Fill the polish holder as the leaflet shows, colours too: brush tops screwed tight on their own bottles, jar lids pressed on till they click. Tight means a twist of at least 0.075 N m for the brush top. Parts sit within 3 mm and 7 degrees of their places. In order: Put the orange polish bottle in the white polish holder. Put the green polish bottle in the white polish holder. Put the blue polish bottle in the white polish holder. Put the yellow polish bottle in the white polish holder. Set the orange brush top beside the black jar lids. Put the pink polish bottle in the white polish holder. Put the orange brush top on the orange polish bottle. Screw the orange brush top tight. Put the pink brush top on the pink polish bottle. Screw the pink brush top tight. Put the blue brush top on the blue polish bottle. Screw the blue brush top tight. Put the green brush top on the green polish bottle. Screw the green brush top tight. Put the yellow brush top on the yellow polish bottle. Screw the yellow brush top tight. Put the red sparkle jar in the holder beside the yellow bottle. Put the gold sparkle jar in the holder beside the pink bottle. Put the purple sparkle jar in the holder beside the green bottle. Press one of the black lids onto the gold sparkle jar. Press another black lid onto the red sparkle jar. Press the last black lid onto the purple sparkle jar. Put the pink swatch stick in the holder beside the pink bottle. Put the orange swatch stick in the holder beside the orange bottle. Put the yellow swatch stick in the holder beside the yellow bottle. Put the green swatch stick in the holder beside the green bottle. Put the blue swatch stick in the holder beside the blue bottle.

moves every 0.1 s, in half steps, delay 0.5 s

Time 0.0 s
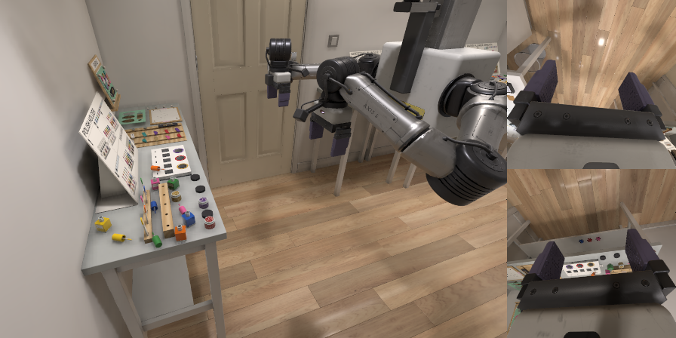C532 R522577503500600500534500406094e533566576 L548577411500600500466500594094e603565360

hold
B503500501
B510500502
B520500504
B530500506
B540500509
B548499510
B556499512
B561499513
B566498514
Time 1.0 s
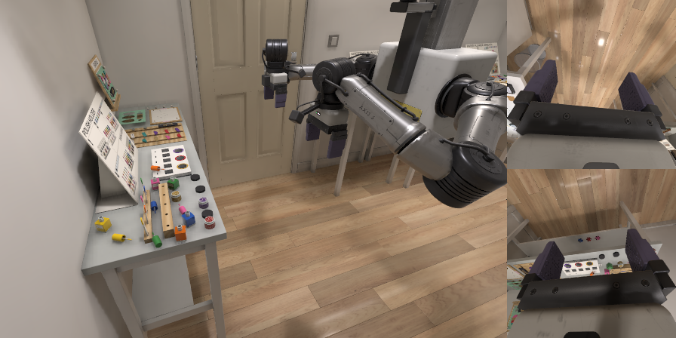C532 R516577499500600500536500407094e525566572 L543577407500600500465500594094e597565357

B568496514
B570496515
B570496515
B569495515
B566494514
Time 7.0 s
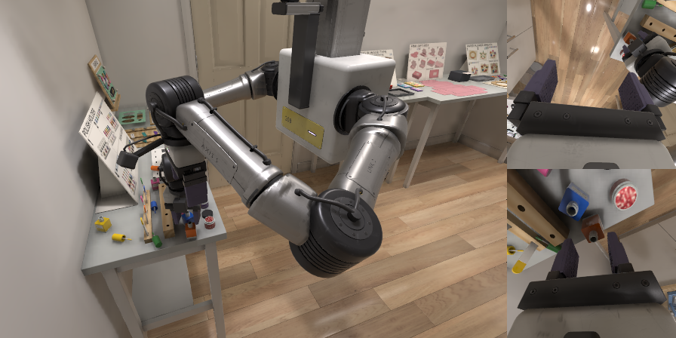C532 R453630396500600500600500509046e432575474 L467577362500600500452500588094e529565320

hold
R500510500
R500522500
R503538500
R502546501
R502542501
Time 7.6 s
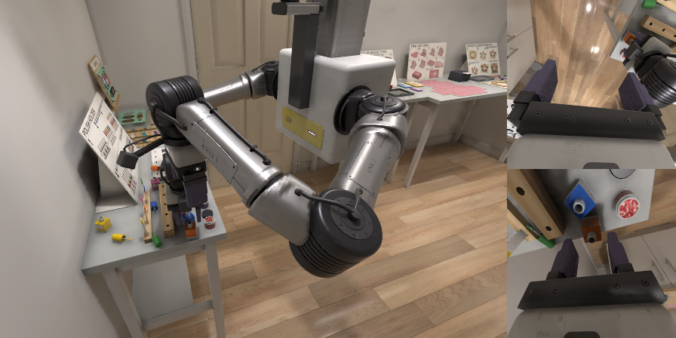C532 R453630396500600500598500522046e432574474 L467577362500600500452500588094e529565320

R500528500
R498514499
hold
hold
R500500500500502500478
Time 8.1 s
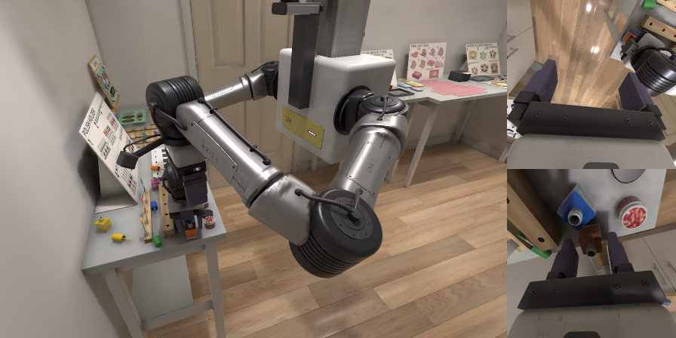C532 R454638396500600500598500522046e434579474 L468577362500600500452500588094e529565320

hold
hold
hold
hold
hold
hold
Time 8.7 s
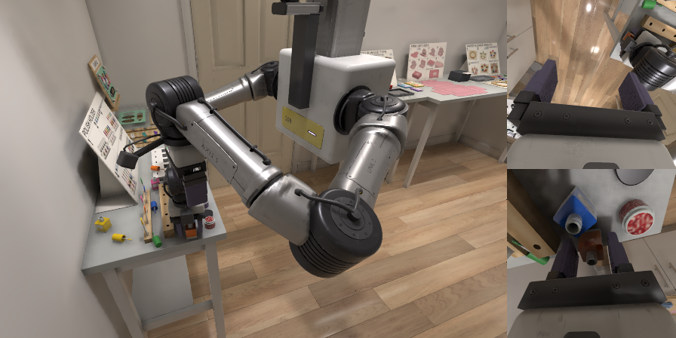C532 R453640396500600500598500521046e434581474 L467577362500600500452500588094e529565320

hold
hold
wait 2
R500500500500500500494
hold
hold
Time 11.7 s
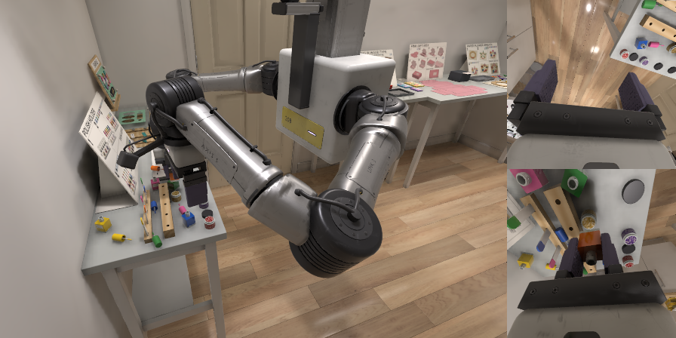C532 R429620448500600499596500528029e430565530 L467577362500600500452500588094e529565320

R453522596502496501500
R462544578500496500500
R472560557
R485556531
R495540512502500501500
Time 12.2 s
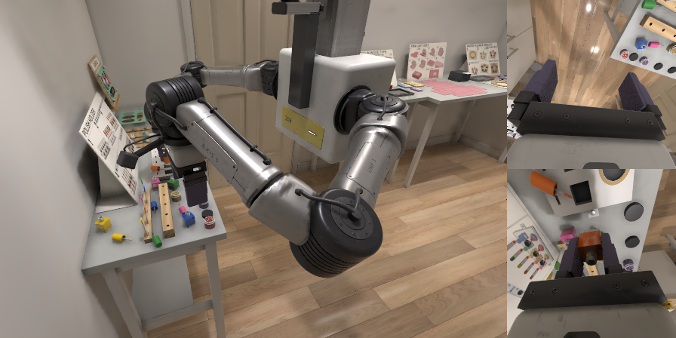C532 R416620475500600500595500532029e439562553 L467577362500600500452500588094e529565320

R499520502
hold
hold
hold
R501502498
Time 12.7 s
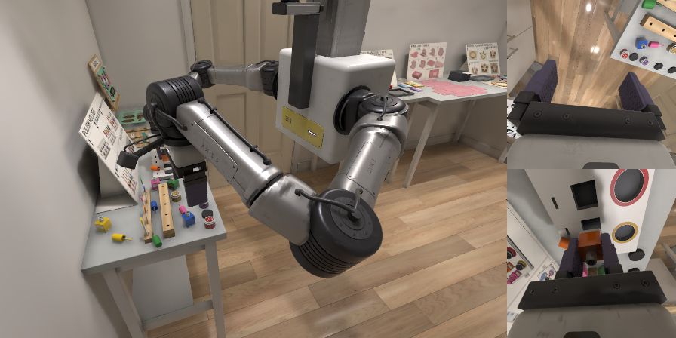C532 R410632488500600500594500534029e444566560 L468577362500600500452500588094e529565320

R500506500
R502510501
R502512501
R500512500500498500500
R500512500
R500512500
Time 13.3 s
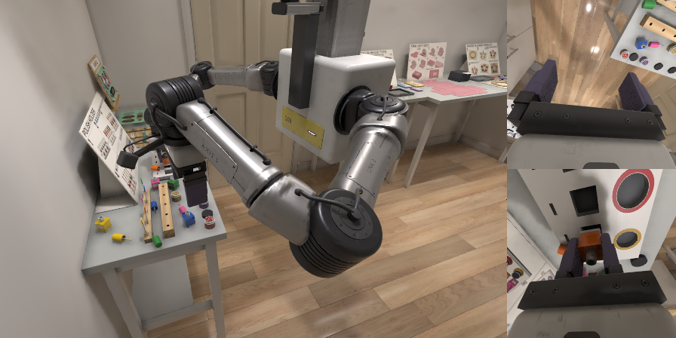C532 R410634488500600500594500534029e444566559 L467577362500600500452500588094e529565320

R500498500
hold
hold
hold
hold
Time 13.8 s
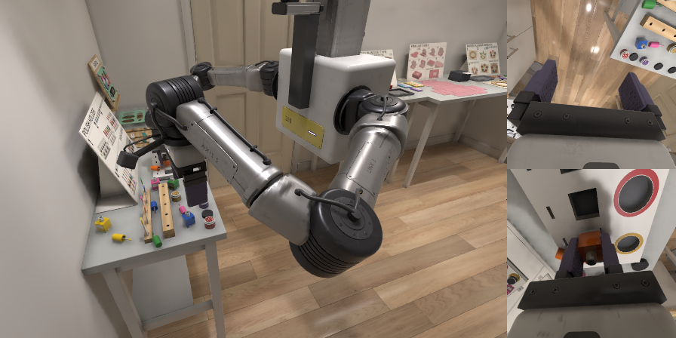C532 R410637489500600500594500535029e444567559 L467577362500600500452500588094e529565320

hold
R500494500
R500488500
R500486500
R500488500
R500492500
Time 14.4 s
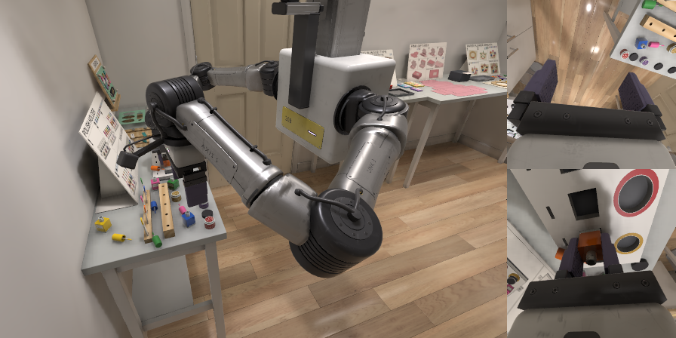C532 R410636489500600500594500535029e444567559 L467577362500600500452500588094e529565320

R500496500
hold
hold
R500502500
R502506501
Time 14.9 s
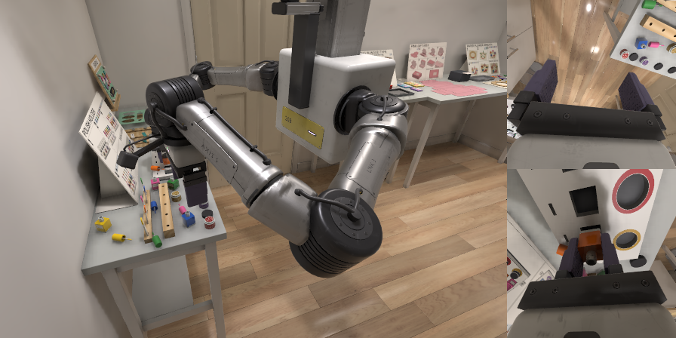C532 R410633488500600500594500535029e444566560 L467577362500600500452500588094e529565320

R503510500
R501512498
R500512500
R500512500
R500512500
R500512500
R500512500
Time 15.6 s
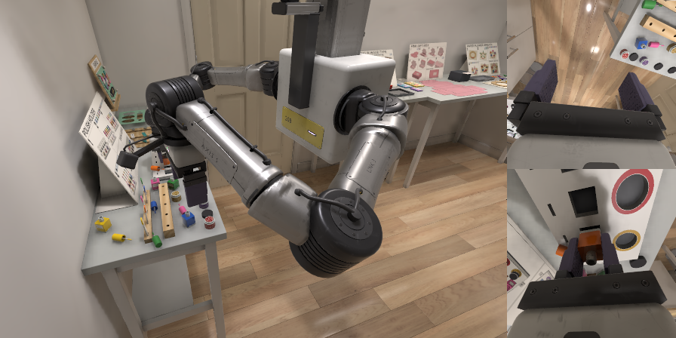C532 R411635488500600500594500535029e444567559 L468577362500600500452500588094e529565320

R500508500
R500504500
hold
hold
R500500500500500500515
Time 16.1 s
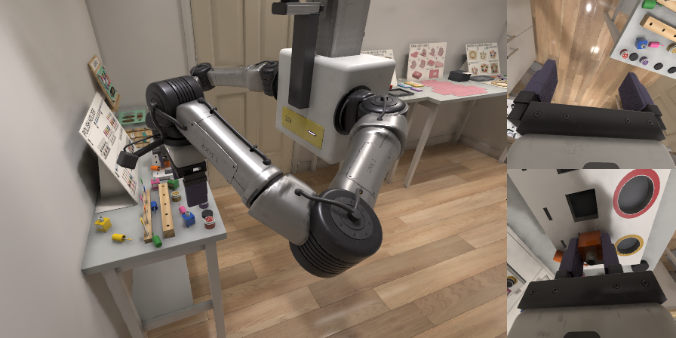C532 R411638489500600500594500535029e444568559 L467577362500600500452500588094e529565320

R500500500500500500508
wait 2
R500498500
R500490500
R500480500
R501470498
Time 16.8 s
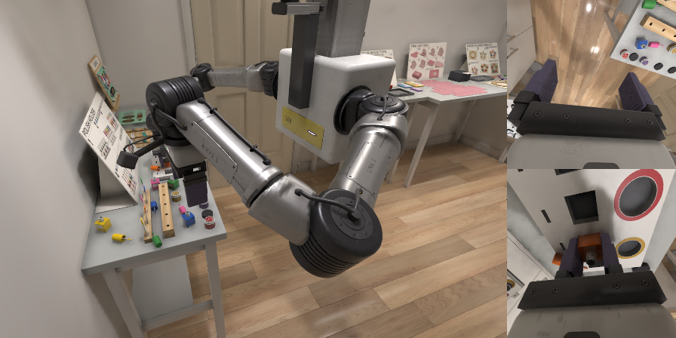C532 R411639489500600500594500535032e444568559 L467577362500600500452500588094e529565320

R501464496500500500491
R507470482500496500500
R515480463500488500500
R525486441500482500500
R533488421500476500500e468498451
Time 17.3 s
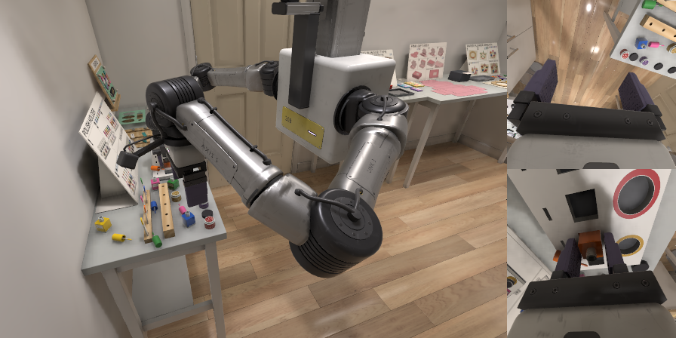C532 R411635488500600500594500535037e444567559 L467577362500600500452500588094e529565320

R538490412500472500500
R541490409500472500500
R537490417500474500500
R531490427500478500500
R522494448498484499500
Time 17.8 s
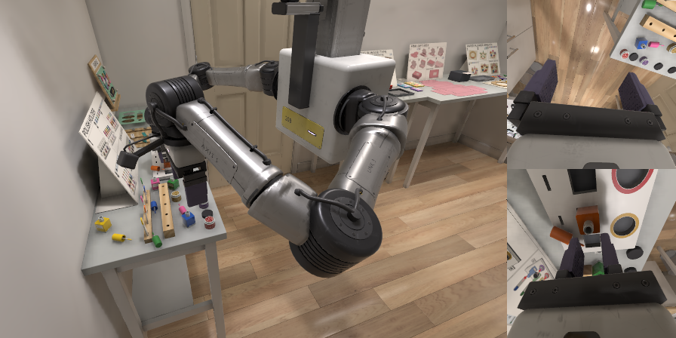C532 R414630479500600500590500543028e440566553 L468577362500600500452500588094e529565320

R514496467498490499500
R507498485
hold
R500500500500500500500
hold
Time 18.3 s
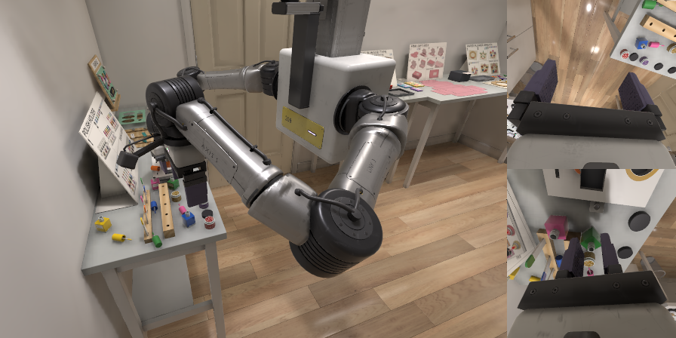C532 R423627458500600500578500563028e432568537 L467577362500600500452500588094e529565320

R502500501500500500518
R502502501500508500500
R500502500500520500500
R500504503500536500500
R500504503500552500500
R502506504500564500500e502504501
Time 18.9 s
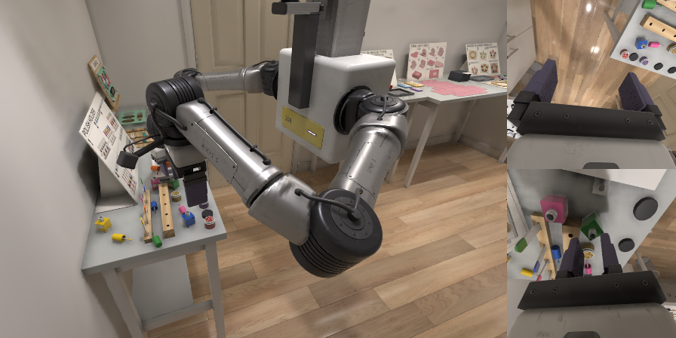C532 R425627455500600500576500565028e432568535 L467577362500600500452500588094e529565320

R503506503500570500500
R503506503500572500500
R503506503500572500500
R500504503500568500500
R500504503500562500500e502504504
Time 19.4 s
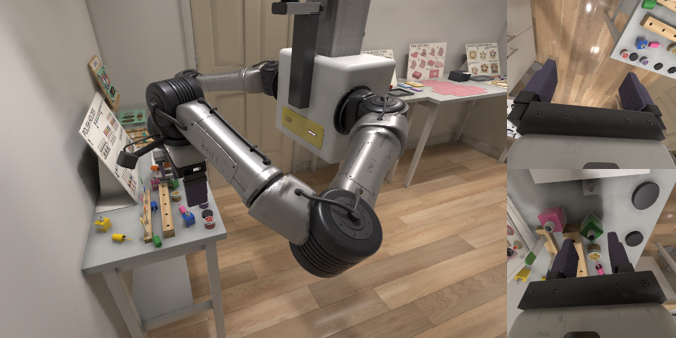C532 R425628455500600500594500533046e432569536 L467577362500600500452500588094e529565320

R502504501500548500500
R502504501500532500500
R502502501500516500500
R500500500500506500500
hold
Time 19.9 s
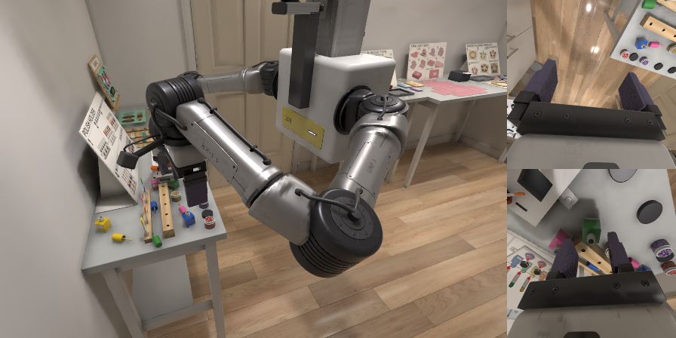C532 R426629456500600500594500467046e433571537 L467577362500600500452500588094e529565320

hold
R500510500500500500500
R500520500500502500500
R500536500500504500500
R500546500500504500500
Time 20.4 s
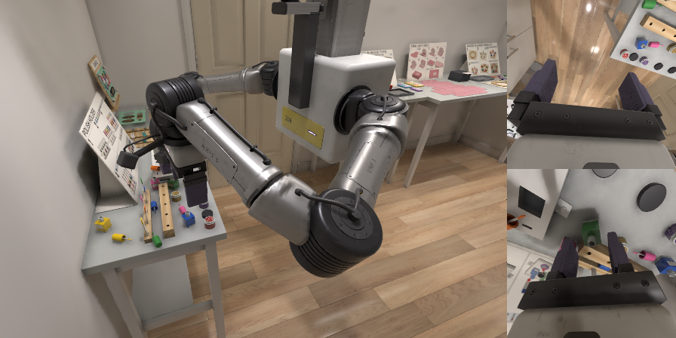C532 R426630456500600500590500457046e433572537 L467577362500600500452500588094e529565320

R500542500
R500528500
R500514500
hold
hold
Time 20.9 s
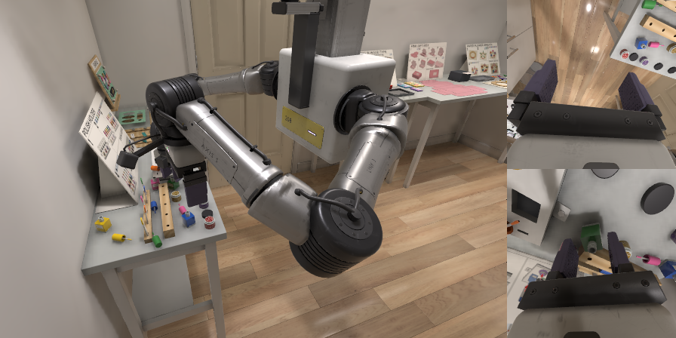C532 R426637456500600500589500455046e433575536 L467577362500600500452500588094e529565320

R500498500500500500478
hold
hold
hold
hold
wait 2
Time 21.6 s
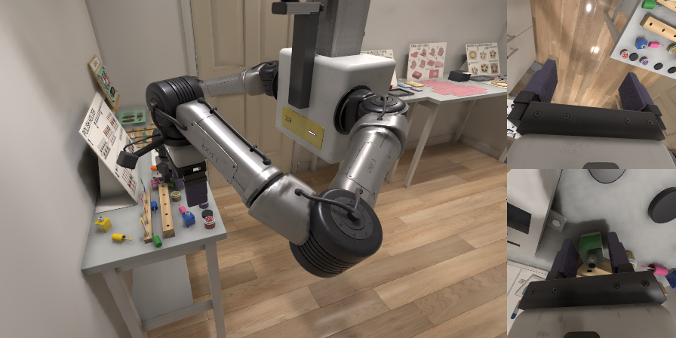C532 R426640456500600500589500455046e434577536 L467577362500600500452500588094e529565320

hold
R500500500500500500494
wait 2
R500488500e497488500
R499472502
R495450506500492500500
R492438516500478500500
R483438533500458500500
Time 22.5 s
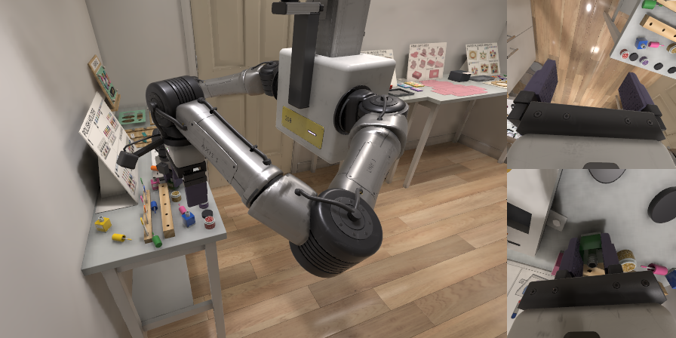C532 R426640456500600500589500455029e434577536 L467577362500600500452500588094e529565320

R478450549500440500500
R474468557501432498500
R472482557500428500500
R473494555500428500500
R473498558500428500500e521482541
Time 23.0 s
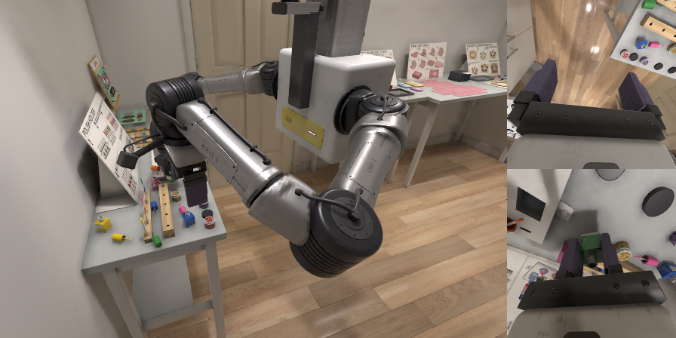C532 R424629458499600500594500465029e434570540 L467577362500600500452500588094e529565320

R473500558502428501500
R472498557502426501500
R473500555500426500500
R473500555500428500500
R473500558500428500500
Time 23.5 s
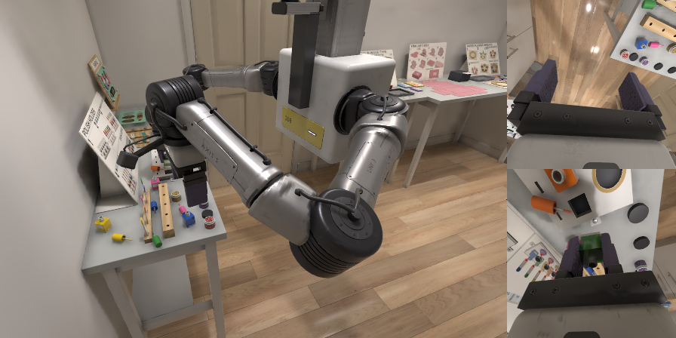C532 R418623473500600500596500527029e439565552 L467577362500600500452500588094e529565320

R473500558500428500500
R473502558500426500500
R473504555502426501500
R472508557502428501500
R473516555500430500500
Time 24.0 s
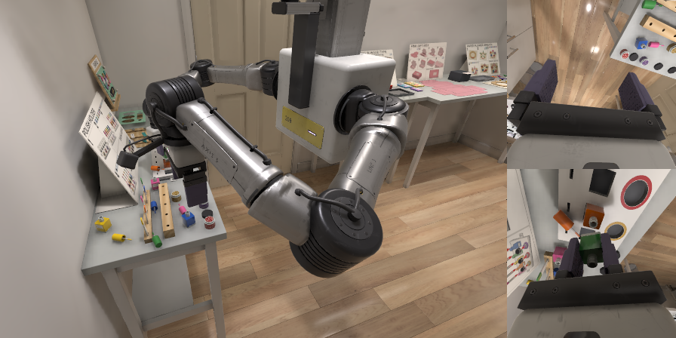C532 R410623490500600500554500584029e446563562 L467577362500600500452500588094e529565320

R477528551500436500500
R483538540500448500500
R489538522500468500500
R494530511500486500500
R497516503
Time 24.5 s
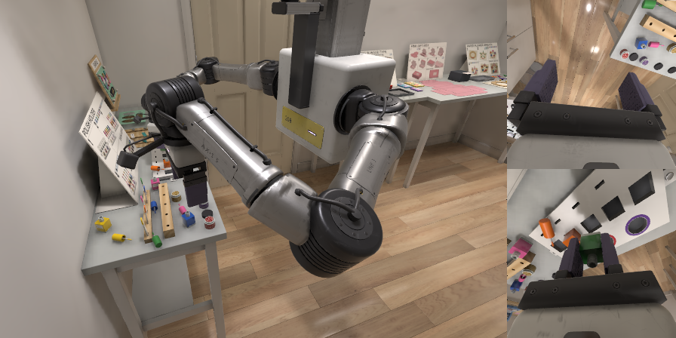C532 R404625503500600500498500600029e451562569 L467577362500600500452500588094e529565320

hold
hold
R501500498
R501504498500498500500
R503510500
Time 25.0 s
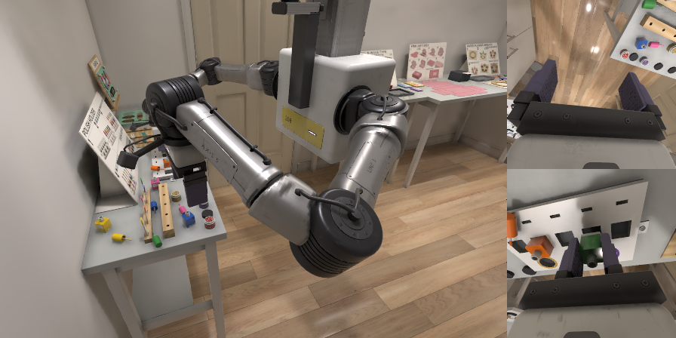C532 R400633511500600500466500594029e452564569 L468577362500600500452500588094e529565320

R502512501500500500500e497496497
R500512500
R500510500
R500512500
R500512500
R500512500
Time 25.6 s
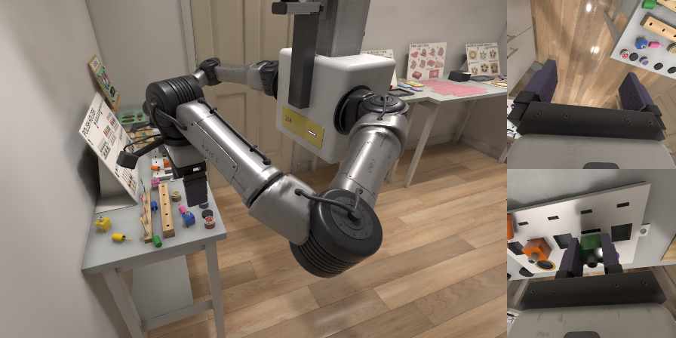C532 R401635511500600500465500594029e452564569 L467577362500600500452500588094e529565320

R500510500
R500508500
R500506500
R500502500
hold
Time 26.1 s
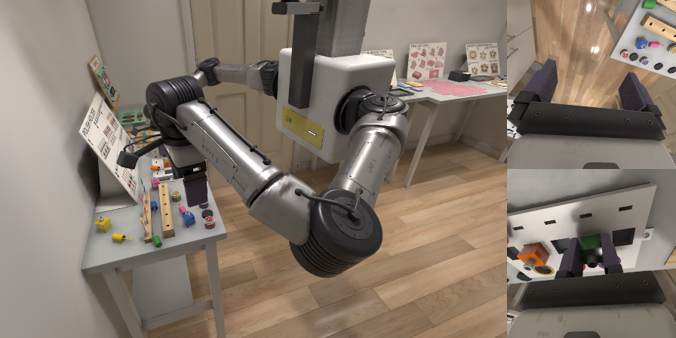C532 R401638511500600500466500594029e451564568 L468577362500600500452500588094e529565320

hold
R500502500500500500514
R500502500500500500508
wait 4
R500496500
R500484500
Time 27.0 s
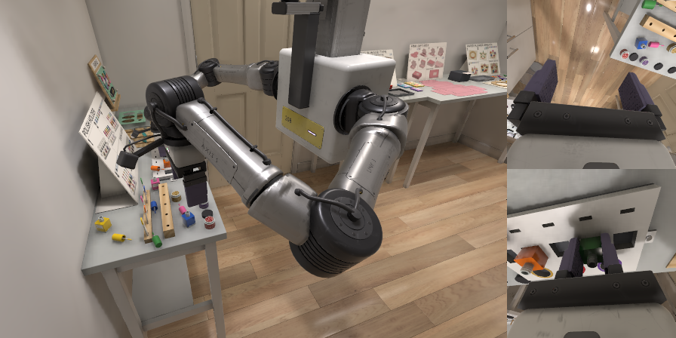C532 R401639511500600500466500594029e451565568 L467577362500600500452500588094e529565320

R501468498
R502454494
R509450479500498500509
R524458452500494500500
R536472424500490500500
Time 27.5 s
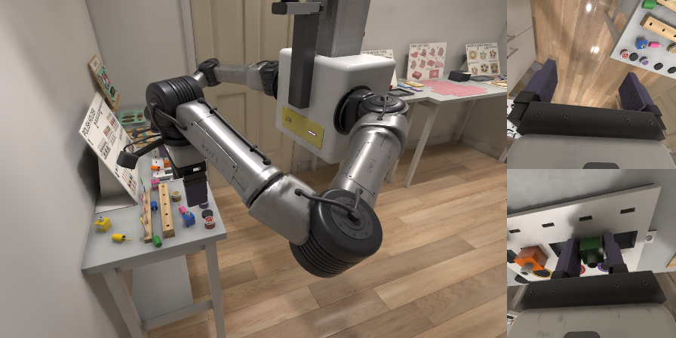C532 R401638511500600500466500594037e452564569 L467577362500600500452500588094e529565320

R543486409500490500500
R546496403500490500500e461502453
R547500401500488500500
R547500401500488500500
R549500403498490499500
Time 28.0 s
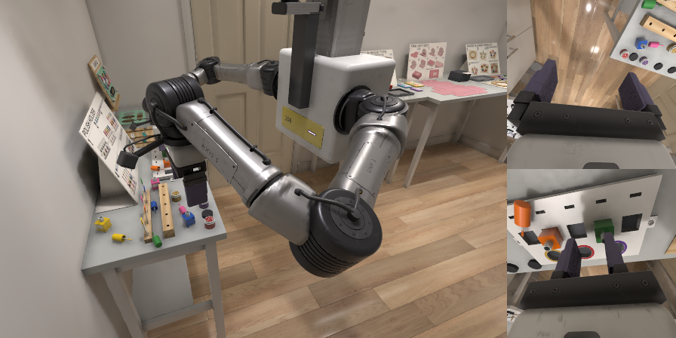C532 R405627501500600500462500592046e450563567 L467577362500600500452500588094e529565320

R547500401498490499500
R547500401500488500500
R546500403500488500500
R549500403500488500500e467510411
R549500403500488500500e469504408
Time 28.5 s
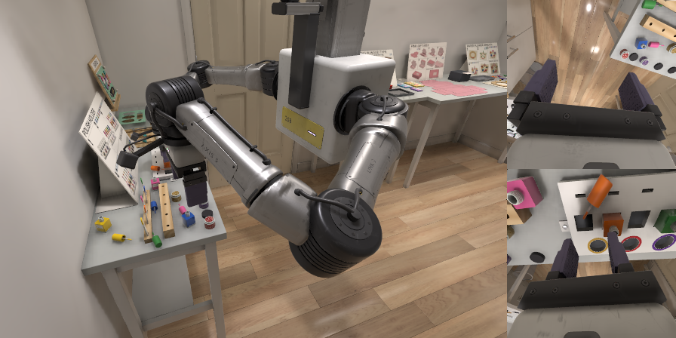C532 R417627476500600500453500588046e440565553 L467577362500600500452500588094e529565320

R546500403500490500500
R546500403500490500500
R547500401498488499500
R549500403498488499500
R547500404500490500500
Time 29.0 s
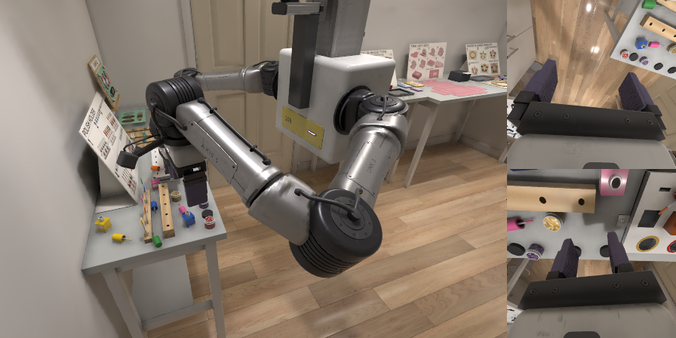C532 R429627450499600500444500583046e430568530 L467577362500600500452500588094e529565320

R546502406500490500500
R541506412500490500500
R535510428500490500500
R524514452e509506451
R512514476e506502474
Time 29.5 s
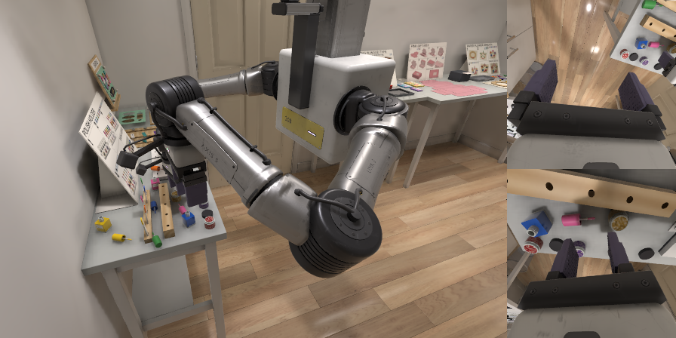C532 R442627424500600500436500577046e427571504 L467577362500600500452500588094e529565320

R504508493
hold
R500500500
hold
R500504500500498500500
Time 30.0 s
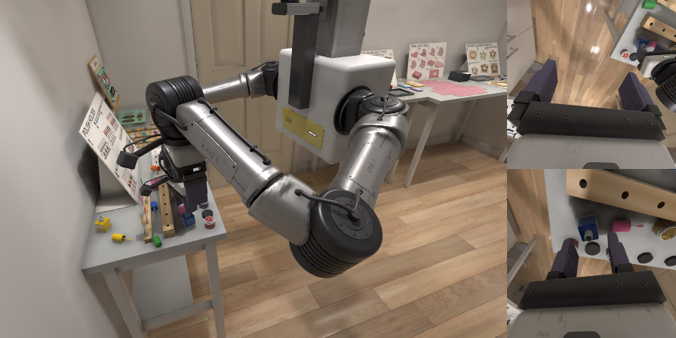C532 R449629408500600500431500573046e429573486 L468577362500600500452500588094e529565321

R500512500
R500524500500498500500
R500540500500498500500
R500546500498496499500
R500538500
R499522502
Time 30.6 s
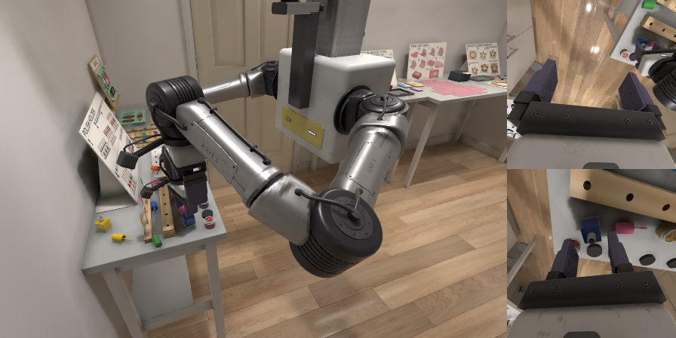C532 R449631407500600500431500572046e429574486 L467577362500600500452500588094e529565320

R500510500
hold
hold
R500498500500500500478
hold
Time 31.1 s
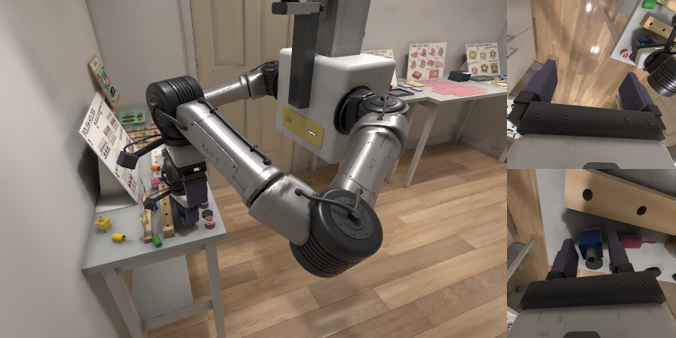C532 R449640408500600500429500571046e430579486 L468577362500600500452500588094e529565320

R500500500
hold
hold
hold
hold
R500500500502500501494
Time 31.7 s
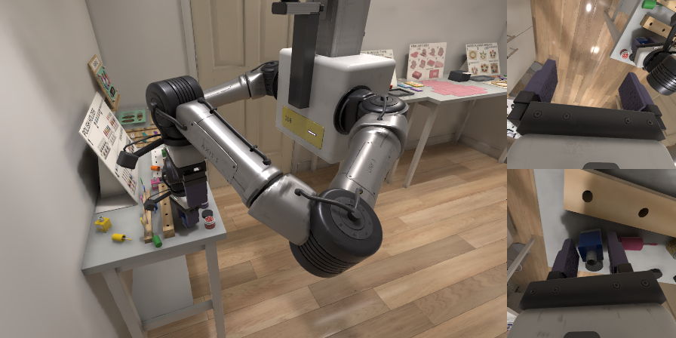C532 R449640407500600500429500571031e430579486 L467577362500600500452500588094e529565320

hold
hold
hold
hold
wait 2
R500486500
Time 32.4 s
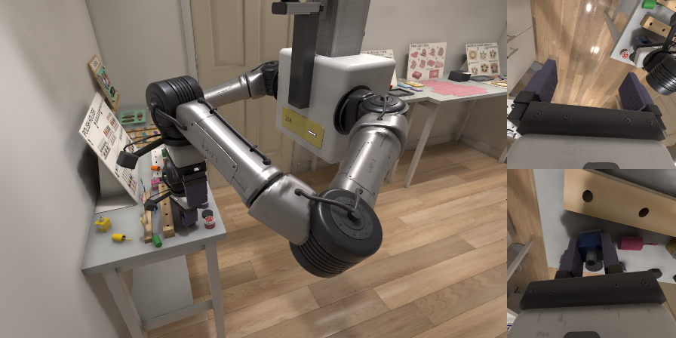C532 R449640407500600500429500571029e430579485 L467577362500600500452500588094e529565320

R499468502
R495440509498502499500
R489420520
R479420545500504500500
R469434570502508501500
R459460591500510500500e488470594
R455484600501512498500e494476606
R452496606501512498500e503488611
